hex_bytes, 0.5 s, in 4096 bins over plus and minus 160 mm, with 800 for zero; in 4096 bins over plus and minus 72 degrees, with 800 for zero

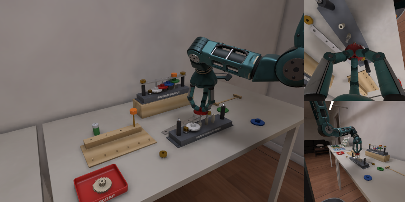R 184 342 708, 0 100 0, -50 0 -87, 10, tips 0 -11 152, 11 6 151, -13 8 152. Base. Camera 1257, -1 40 92, 100 3 0

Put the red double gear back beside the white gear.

80180183D800800800FFF8008008008008008007F47FF7FE800800800
